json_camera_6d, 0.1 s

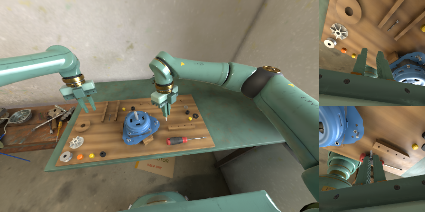R 32 32 480, 10 79 61, 69 -49 53, 8. L -317 12 487, 8 83 56, 88 -32 36, 21. Base. Camera 522, 0 -66 -75
{"right": {"position": [0.032, 0.032, 0.480], "rotation": [-0.715, -0.370, 0.594, 0.693, -0.493, 0.527], "gripper": 0.008}, "left": {"position": [-0.317, 0.012, 0.487], "rotation": [-0.477, -0.461, 0.748, 0.876, -0.323, 0.359], "gripper": 0.021}, "base": [0.000, 0.000, 0.000]}

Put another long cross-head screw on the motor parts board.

{"right": {"position": [0.061, 0.028, 0.502], "rotation": [-0.553, -0.406, 0.728, 0.826, -0.383, 0.415], "gripper": 0.000}, "left": {"position": [-0.317, 0.012, 0.487], "rotation": [-0.477, -0.461, 0.748, 0.876, -0.322, 0.360], "gripper": 0.021}, "base": [0.000, 0.000, 0.000]}
